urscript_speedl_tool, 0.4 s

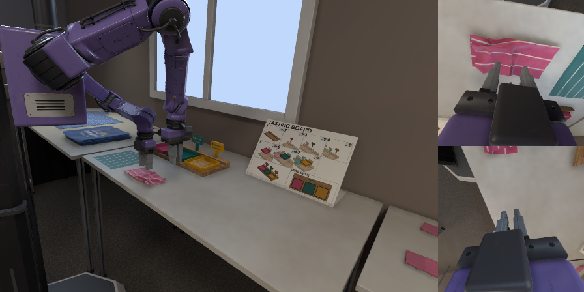R -138 323 853, 1 100 2, 67 -3 74, 15. L -294 416 1005, 0 100 1, -70 0 71, 45. Base. Camera 473, 2 29 96, 100 -8 0

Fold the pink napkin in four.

speedl(in_tool([-0.009, 0.003, -0.004, 0.04, 0.01, 0.00]), a=5) # right
rq_move(214) # right
speedl(in_tool([-0.002, -0.001, 0.019, 0.02, 0.00, 0.01]), a=5) # left
rq_move(132) # left
set_base([0.000, 0.000, 0.000])
